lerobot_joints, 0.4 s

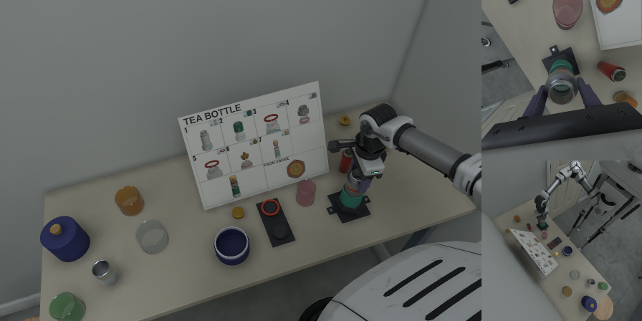R joints 93 109 -101 105 -74 76 112, 609 -326 142, 0 0 -100, 97 -24 0, 57. Torso joints 653. Base. Camera 199 126 951, 59 -18 -79, -36 -93 -6
{"j1.pos": 92.6, "j2.pos": 109.2, "j3.pos": -100.6, "j4.pos": 105.0, "j5.pos": -73.7, "j6.pos": 75.6, "j7.pos": 112.2, "grip.pos": 52, "t1.pos": 653.3, "forward.pos": 0.0, "left.pos": 0.0, "turn_left.pos": 0.0}

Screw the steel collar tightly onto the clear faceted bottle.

{"j1.pos": 92.2, "j2.pos": 111.6, "j3.pos": -103.0, "j4.pos": 105.1, "j5.pos": -71.6, "j6.pos": 72.9, "j7.pos": 161.4, "grip.pos": 66, "t1.pos": 652.4, "forward.pos": 0.1, "left.pos": 0.0, "turn_left.pos": 0.0}
